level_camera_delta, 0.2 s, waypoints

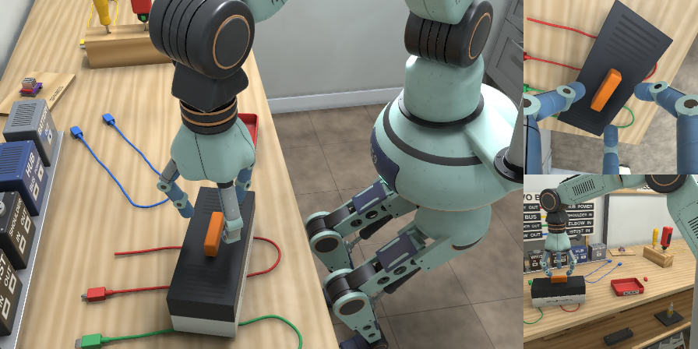R -55 459 413, 0 100 0, 99 0 -12, 60, tips 0 -40 146, 32 19 146, -32 19 146. Base. Camera 1444, 0 69 72, 100 0 0

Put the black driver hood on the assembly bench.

R500510500500500500497t500504501i497498501m504498501
